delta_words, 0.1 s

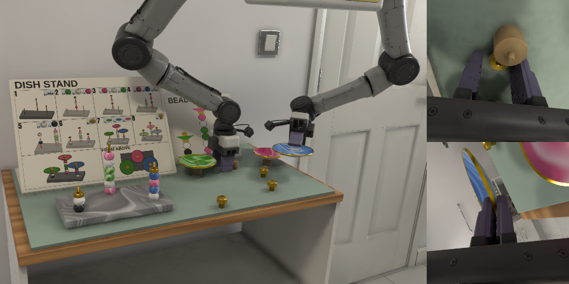R 271 388 1293, -26 44 -86, 12 90 42, 4. L 53 462 1277, 0 100 0, 47 0 -88, 38. Base. Camera 1304, 2 29 96, 100 -5 0

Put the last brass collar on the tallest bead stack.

R right 0 tipaway 0 close 4 L right 0 tipaway 0 close 38 B500500500
